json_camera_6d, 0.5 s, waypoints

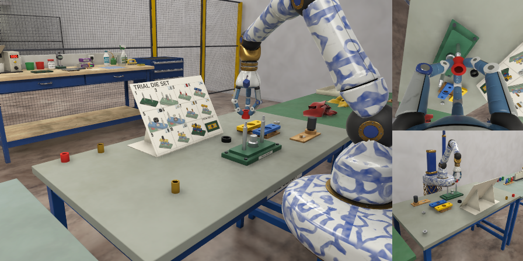R 186 -72 1100, 0 95 30, -72 -21 66, 23, tips 0 -17 146, 18 11 146, -18 10 146. Base. Camera 442, 1 -95 -30
{"arm": {"position": [0.186, -0.072, 1.100], "rotation": [-0.692, 0.215, -0.689, -0.722, -0.212, 0.659], "gripper": 0.023, "thumb": [0.000, -0.017, 0.146], "index": [0.018, 0.011, 0.146], "middle": [-0.018, 0.010, 0.146]}, "base": [0.000, 0.000, 0.000]}

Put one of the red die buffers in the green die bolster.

{"arm": {"position": [0.186, -0.013, 1.117], "rotation": [-0.692, 0.209, -0.691, -0.722, -0.206, 0.660], "gripper": 0.008, "thumb": [0.000, -0.004, 0.140], "index": [0.002, 0.001, 0.137], "middle": [-0.003, 0.001, 0.138]}, "base": [0.000, 0.000, 0.000]}
